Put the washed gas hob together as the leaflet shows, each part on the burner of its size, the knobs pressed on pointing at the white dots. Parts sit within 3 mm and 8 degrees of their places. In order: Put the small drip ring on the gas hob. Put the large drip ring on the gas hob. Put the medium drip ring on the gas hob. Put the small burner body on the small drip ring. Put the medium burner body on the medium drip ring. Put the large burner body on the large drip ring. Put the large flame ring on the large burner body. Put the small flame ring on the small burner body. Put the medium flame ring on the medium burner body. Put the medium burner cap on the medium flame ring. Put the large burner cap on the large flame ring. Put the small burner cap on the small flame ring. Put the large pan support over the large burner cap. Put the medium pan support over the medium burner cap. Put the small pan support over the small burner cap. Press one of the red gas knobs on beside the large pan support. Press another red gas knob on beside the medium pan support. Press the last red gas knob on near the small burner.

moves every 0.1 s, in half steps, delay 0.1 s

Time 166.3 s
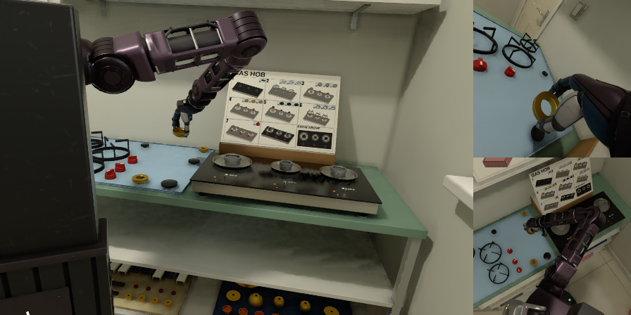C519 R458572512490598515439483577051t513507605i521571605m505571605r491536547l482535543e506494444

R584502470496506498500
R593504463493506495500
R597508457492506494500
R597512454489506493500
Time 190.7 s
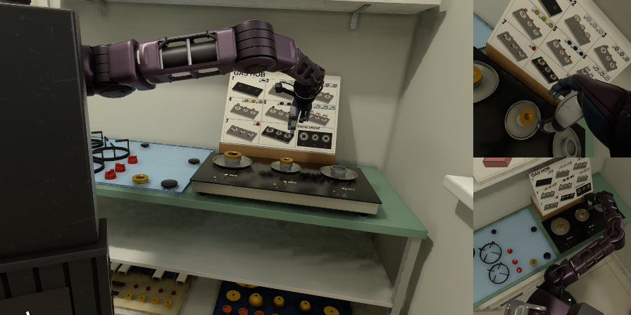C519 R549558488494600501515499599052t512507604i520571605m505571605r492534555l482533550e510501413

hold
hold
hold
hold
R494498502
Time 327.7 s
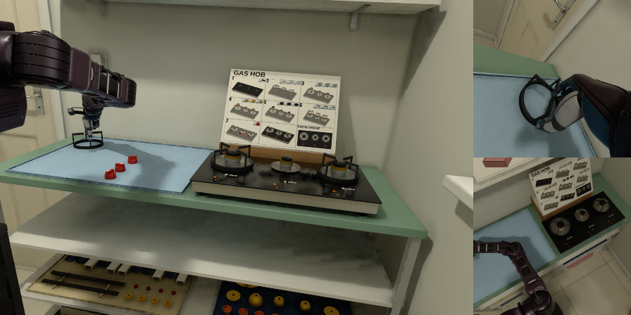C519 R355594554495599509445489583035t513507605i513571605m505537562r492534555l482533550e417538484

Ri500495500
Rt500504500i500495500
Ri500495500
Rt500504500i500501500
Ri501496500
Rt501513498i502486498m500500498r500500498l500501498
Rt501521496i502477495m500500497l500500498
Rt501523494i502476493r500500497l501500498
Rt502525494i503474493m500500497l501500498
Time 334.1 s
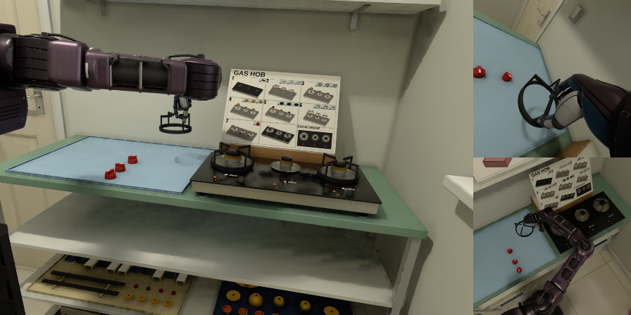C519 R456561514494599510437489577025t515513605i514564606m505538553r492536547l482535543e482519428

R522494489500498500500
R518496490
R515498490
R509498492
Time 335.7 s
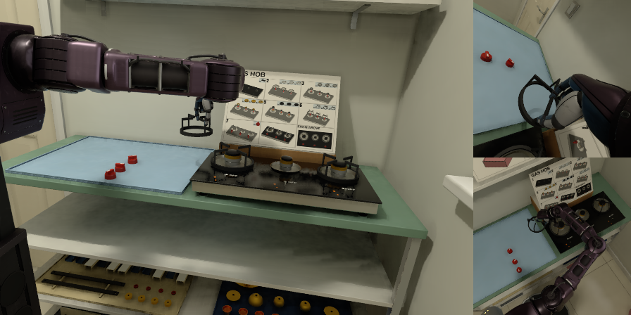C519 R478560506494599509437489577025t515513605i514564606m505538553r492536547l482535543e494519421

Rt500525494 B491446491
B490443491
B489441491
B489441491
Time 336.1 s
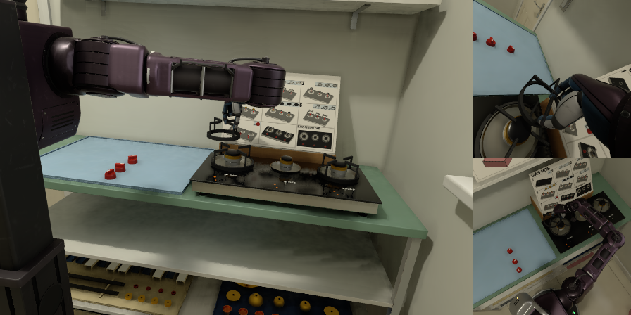C519 R503560497494599510439489578025t513513605i514564606m505538553r492536547l482535543e516519412

B489441490
B490443490
B490448491
B491452493
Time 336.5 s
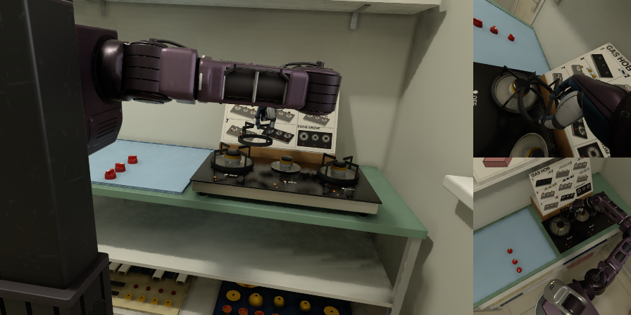C519 R529560487494599510441489580025t513513605i514564606m505538553r492536547l482535543e540519402

Rt503525494 B492458494
R494496499 B494464494
B495473495
B497481497
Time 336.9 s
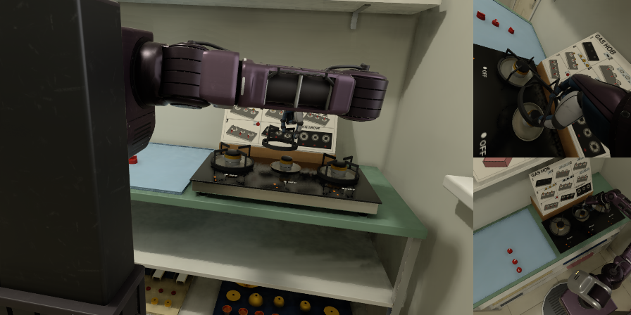C519 R548560479494599510443489581025t514513605i514564606m505538553r492536547l482535543e558519393

B498490499
hold
hold
hold
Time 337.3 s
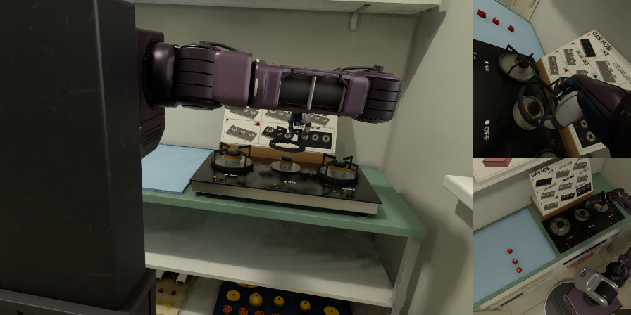C519 R551560478495599510443489581025t514513605i514564606m505538553r492536547l482535543e564519391

hold
hold
R500502500
R498506501
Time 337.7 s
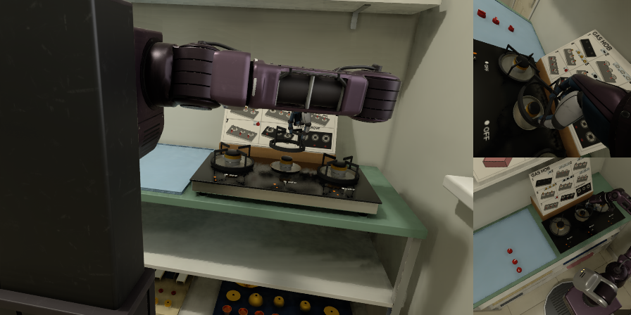C519 R551560478495599510443489581025t514513605i514564606m505538553r492536547l482535543e563519391

R497510503
R500514503502498499500
R500520503
R501524504
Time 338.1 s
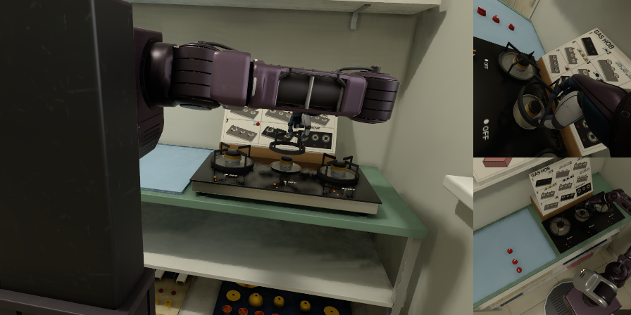C519 R552563479495599510443489581025t514513605i514564606m505538553r492536547l482535543e563519392

R500528503
R501528502
R501528502502498499500
R501526502
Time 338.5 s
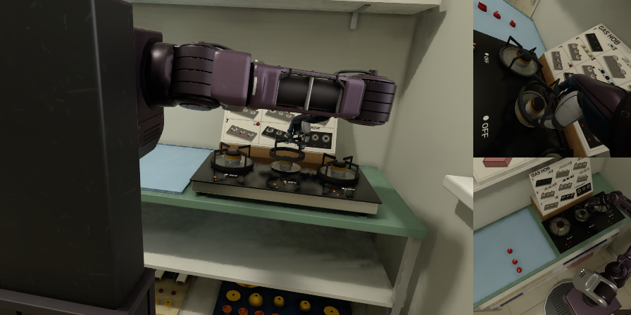C519 R552569479495599510442489581025t514513605i514564606m505538553r492536547l482535543e563521393

R498524501
R497522500
R497518500
R497514500
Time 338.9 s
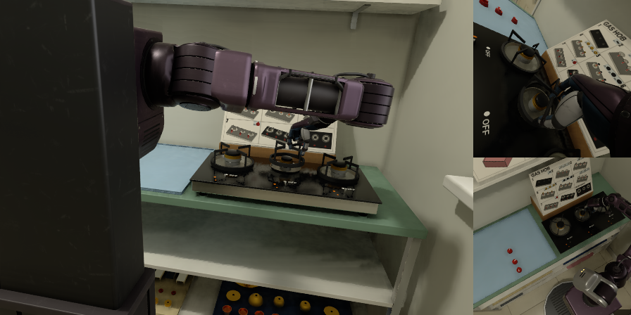C519 R553574480495599511442489580025t514513605i514564606m505538553r492536547l482535543e563522393

R497510500
R497506500
R497502500
hold
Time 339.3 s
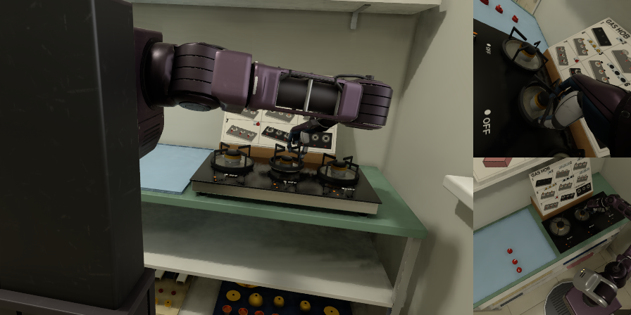C519 R553576480495599511441489580025t514513605i514564606m505538553r492536547l482535543e563523394

R499498498
hold
hold
R499500498
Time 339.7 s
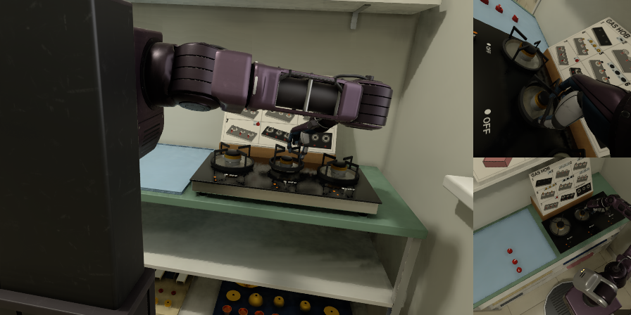C519 R553576480495599511441489580025t514513605i514564606m505538553r492536547l482535543e563523394

R499504498
R497506500
R497506500
R496506498
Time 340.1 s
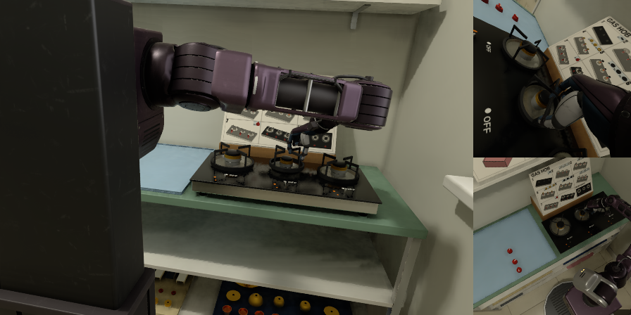C519 R553577480495599511442489580025t514513605i514564606m505538553r492536547l482535543e563524394

R496506498
R496504498
hold
hold
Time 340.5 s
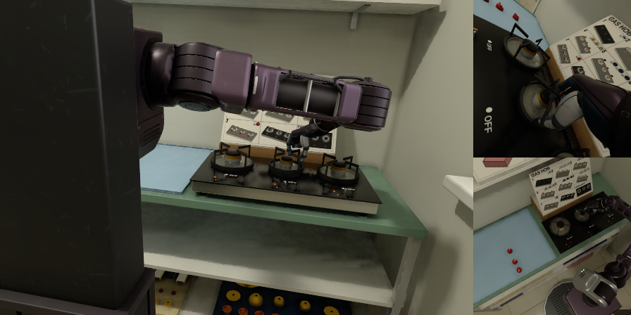C519 R553579480495599511442489580025t514513605i514564606m505538553r492536547l482535543e562524394

hold
hold
hold
R497496500
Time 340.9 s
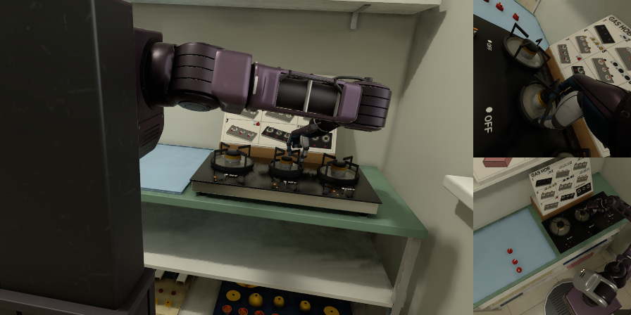C519 R553579480495599511442489580025t514513605i514564606m505538553r492536547l482535543e562524394

hold
Rt503525494
hold
hold
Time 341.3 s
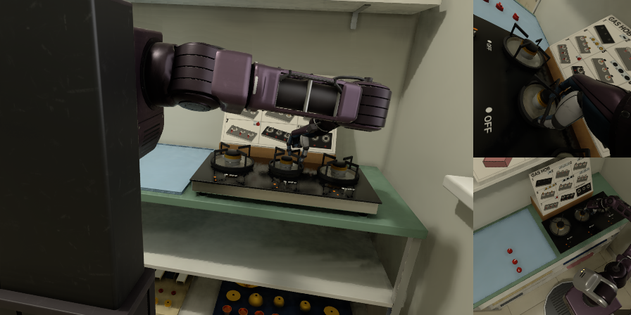C519 R553579480495599511442489580025t514513605i514564606m505538553r492536547l482535543e562524394

R496500498
R496504498
R496506498
R496504498501500502500
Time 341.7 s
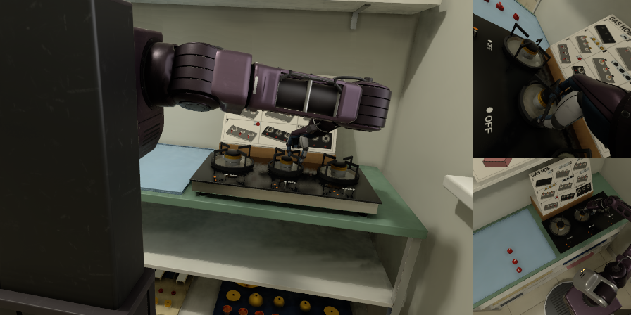C519 R552580480495599511441489580025t515513605i514564606m505538553r492536547l482535543e562524394

R499502498
R499500498
hold
hold
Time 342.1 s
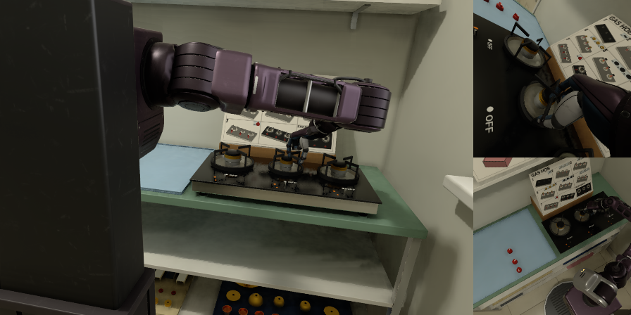C519 R552580480495599511442488580025t515513605i514564606m505538553r492536547l482535543e562525394

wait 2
R497500500t500520496i501481495
Rt500507499i500493499
Rt500499500i500501500
Rt500497500i501503500
Rt500495500i501505500
Rt499495500i500505500m500499504r500498502l500499501
Rt498498500m500500505r500499502l500498505
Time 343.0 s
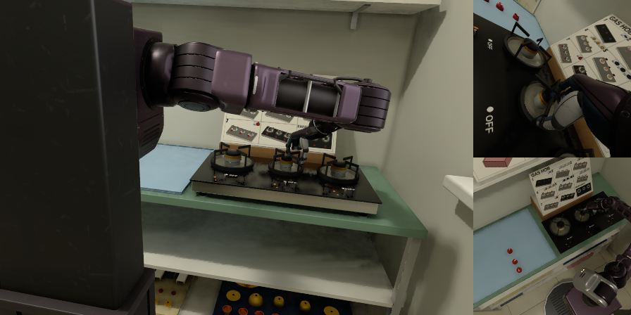C519 R552580480495599511442488580032t515509605i514568606m505538553r492536547l482535543e562525394

Ri499501500m500500505r500498505l500499504
Rt499501500m500500505r500500504
Rt499501500m500499504r500499503l500500501
R497496500m500499504r500500502l500500501
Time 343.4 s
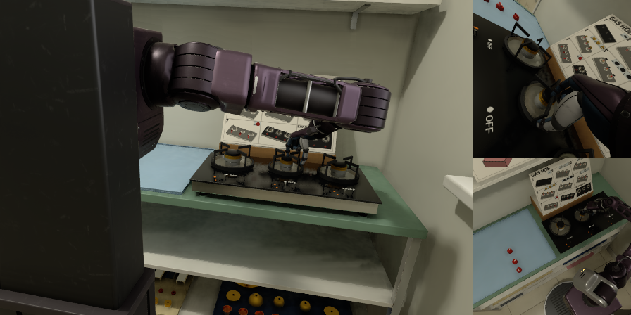C519 R552580480495599511442488580033t513508605i513570606m505537560r492534552l482534547e562525394

R497490500r500500502l500500501
R497482500r500500502l501500501
R499470498r500500502l501499502
R499456498l500500501
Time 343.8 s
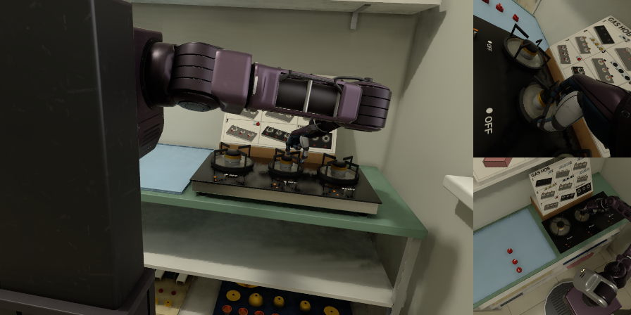C519 R552578480495599511442488580033t513508605i513570606m505536562r492534554l482533548e562524394

R500450500l500500501
R498454501
R497470500
hold
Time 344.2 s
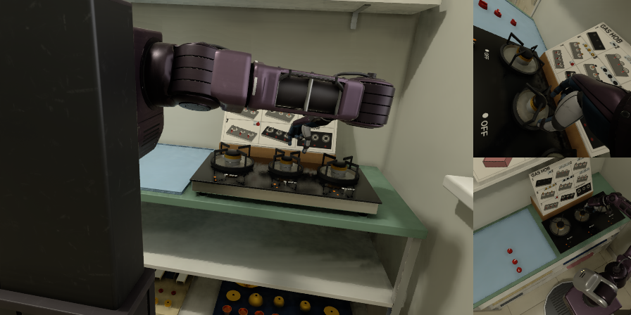C519 R553570480495599511442488580033t513508605i513570606m505536563r492534555l482533550e563522393

hold
hold
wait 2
B499504500
B495515500
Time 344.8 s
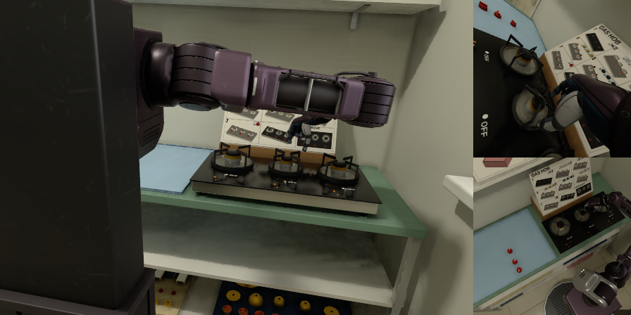C519 R553569479495599511442488580033t513508605i513570606m505536563r492534555l482533550e563522393

R496498501499500498500 B489529501
R489494499 B484543501
B481551501
B481553501
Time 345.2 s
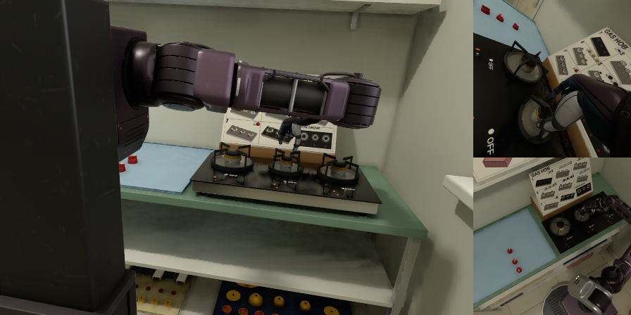C519 R542570478495599511441488580033t513508605i513570606m505536563r492534555l482533550e552522391

B482549501
B486540501
B491525501
hold
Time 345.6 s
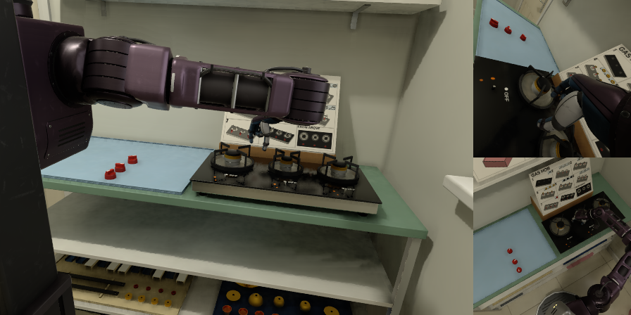C519 R519569474495599511441489580033t513508605i513570606m505536563r492534555l482533550e531522388

hold
hold
hold
hold
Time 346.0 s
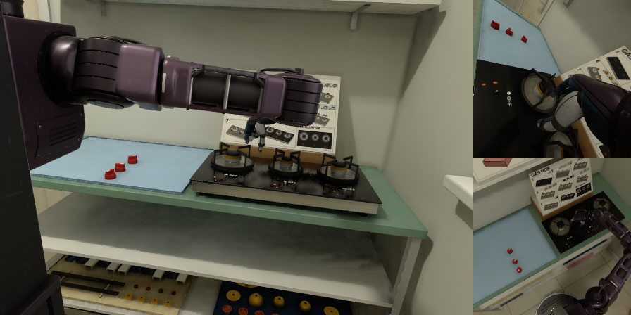C519 R518570474495599511441488580033t513508605i513570606m505536563r492534555l482533550e528522387

hold
hold
hold
hold
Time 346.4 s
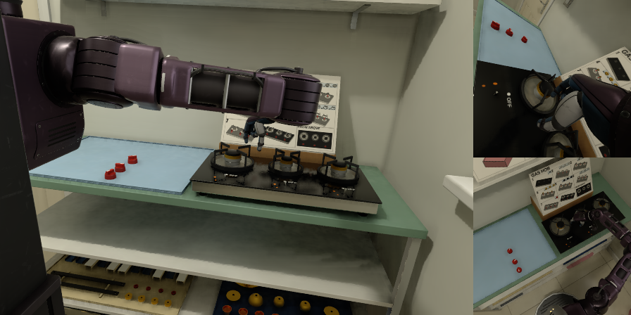C519 R517569474495599511441488580033t513508605i513570606m505536563r492534555l482533550e528522387

Rt500498500i501504500m500500505
Rt500491501i503511501m499504522
Rt500485500i505516500m499524538
Rt500484498i505514498m500545535
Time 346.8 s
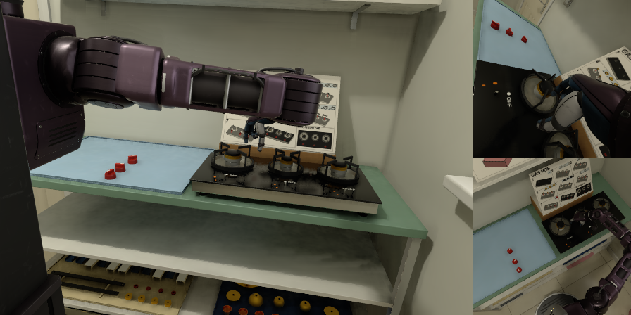C519 R517569474495599511441488580037t513505605i514575606m505536570r492534555l482533550e528522387

Ri504508498m501548521
Rm502530505
Rm501515500
hold
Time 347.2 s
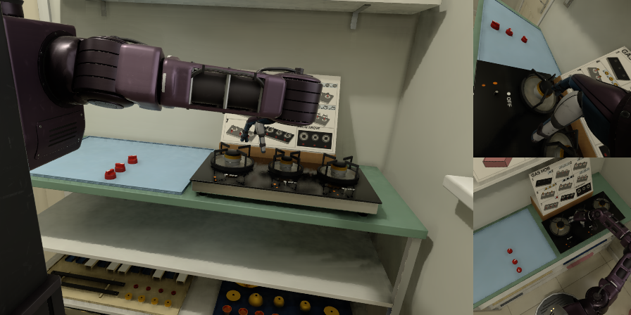C519 R517569474495599511441488580081t513490603i519588605m505584606r492534555l482533550e528522387

R493498501t500501500i500499500m500499500
R483498504t500508502i500496501m500493500r500500499
R469496510t500506501i500494501m500495500r500499500
R453496515t500504501i500496501m499500500
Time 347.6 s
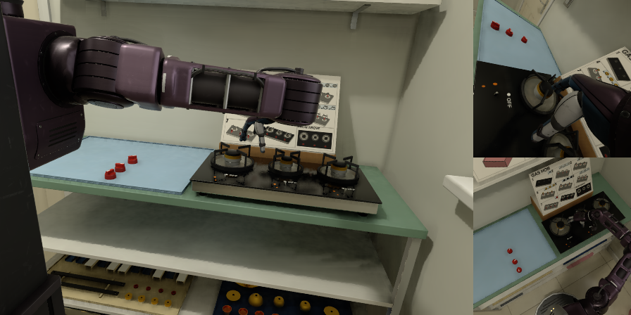C519 R516569474495599511441488580081t513491604i519587605m505586605r492534555l482533550e528522388

R440498521t500509501i500495501m500498500r500500499
R426500527t500504500i500495500m500495500r500501500
R417500531499502498500t500503500i500496500m500495500
R407500535t500501499m500495500r500500501
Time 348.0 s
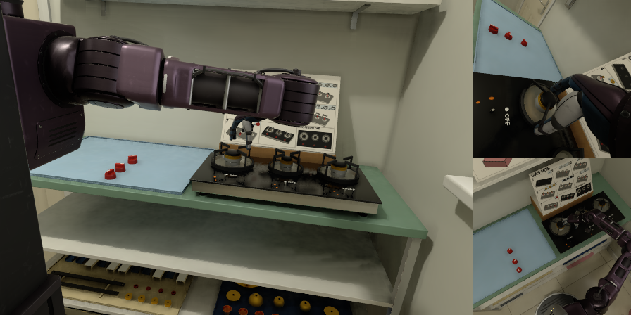C519 R506569478495599511441489580068t513500605i519581606m505582605r492534555l482533550e528523391

R399500538499502498500t500503500i501497500m500495500
R395504542497502500500m500495500
R393506543496504498500t500505500i500491500m500495500e476506569
R393506546i500497500m500495500
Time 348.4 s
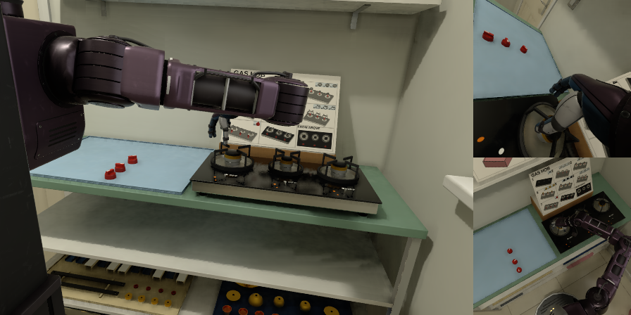C519 R488570485496600509442490581061t513502605i520577606m505576605r492534555l482533550e525525401

R392508544497504497500t500509500i500491500m500495500
R391512547496504498500t500504500i500497500m500495500
R396514546496504498500t500509500i500491500m500495500
R394516548497504497500t500503500i500495500m500495500
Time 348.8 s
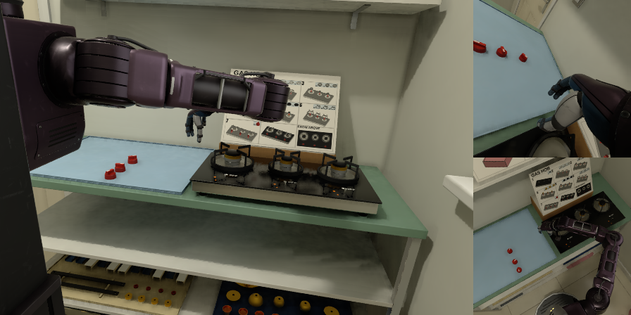C519 R468571494498600506444494583047t513510605i520568606m505570605r492534555l482533550e518527416

R396518546497504497500t500505500i500494500m500495500
R396520546499504498500t500504500i500495500m500495500e429510574
R396522546499504498500t500509500i500493500m500495500
R396526543499504498500t500504500m500495500
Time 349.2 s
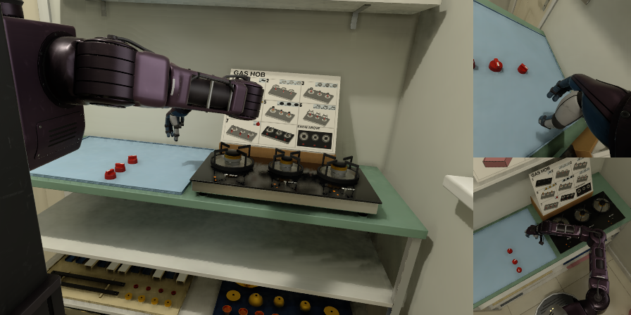C519 R449575504499600504446497584035t513515605i520562606m505564605r492534555l482533550e505530431

R398530539t500505500i500495500m500495500
R403532536499502498500t500505500m500495500
R413532532t500503499i500497499m500499499
R422534528t500509497i499495498m500496498r500500499l500500499
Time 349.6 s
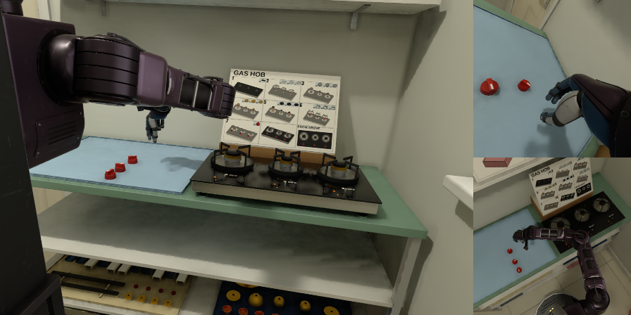C519 R429581512500600502448498585023t513521605i520555606m505558605r492534555l482533550e489533442

R429536524500500500500t500502499i500498499m500499499r499500500l501500500
R441538520t501509498i499496499m500495499r500500499l500500499
R453538515t501515495i499493498m500492498r500500497l500500498e447514515
R466538509t502519493i499491497m500491497l500500498
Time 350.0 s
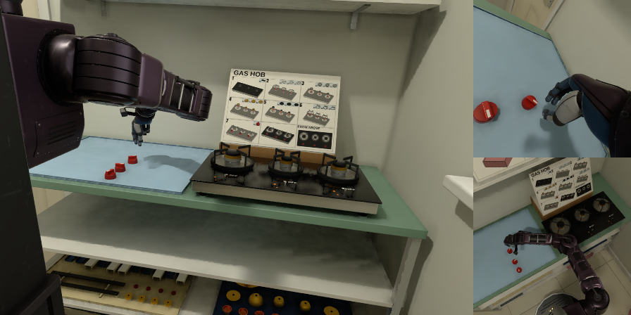C519 R416588517501600501448499585013t513527603i520552604m505555604r491534555l482533549e475537448

R475532505t499492503i501505502m500502502r500500499l501500500
R484526503t499486505i501508502m500506503r500500502l501499502
R490518500r500500502
R494508499r500500502
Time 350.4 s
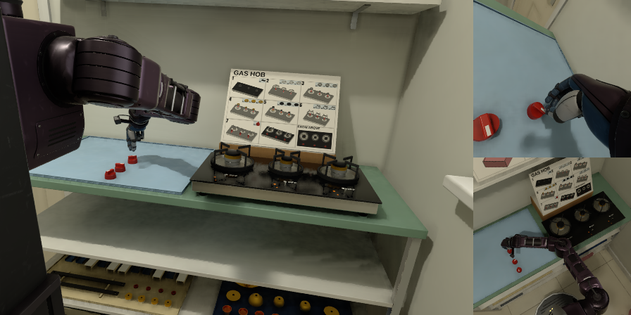C519 R411594519501600501448499585009t513531603i520552605m505552604r492534553l482533548e468539449

R499502498l500500501
hold
hold
hold
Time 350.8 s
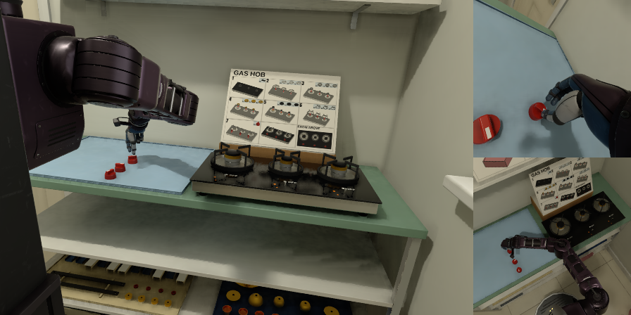C519 R410595519501600502448499585017t513525605i520555605m505554605r492534555l482532550e468540449

hold
hold
R499500498
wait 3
R498504494
R496508493
R498512494
R499514496
